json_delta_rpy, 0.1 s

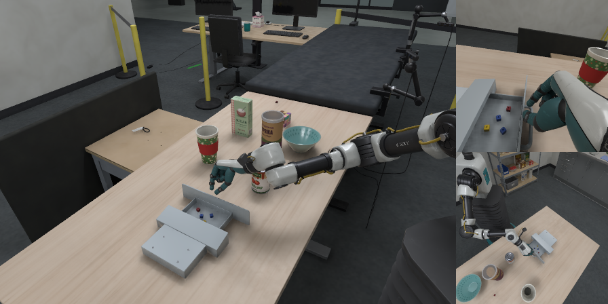R 492 -531 87, 52 12 -84, 50 -84 19, 1, tips 15 35 124, 16 57 125, 6 44 74, -10 40 66, -22 39 60. Camera 590 235 740, -16 -82 -55, -98 21 -4

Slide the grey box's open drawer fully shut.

{"arm": {"position": {"x": -4.2, "y": -4.3, "z": -6.5}, "rotation": {"roll": 1.0, "pitch": -0.9, "yaw": -1.5}, "grip": 0.00, "thumb": {"thumb_x": -0.2, "thumb_y": 4.6, "thumb_z": -1.0}, "index": {"index_x": 0.0, "index_y": -5.3, "index_z": -2.0}, "middle": {"middle_x": 0.1, "middle_y": 0.4, "middle_z": -1.5}, "ring": {"ring_x": 0.0, "ring_y": -0.8, "ring_z": -1.8}, "little": {"little_x": 0.7, "little_y": 0.3, "little_z": -1.7}}}
